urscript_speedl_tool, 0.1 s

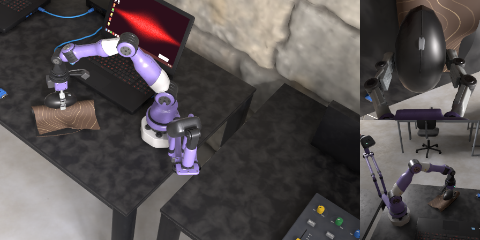R -259 1416 1367, -1 100 1, 36 1 -93, 64. Camera 2234, 9 73 68, 99 -12 0

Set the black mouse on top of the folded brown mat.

speedl(in_tool([0.033, 0.108, 0.057, 0.00, 0.00, 0.22]), a=5)
rq_move(100)
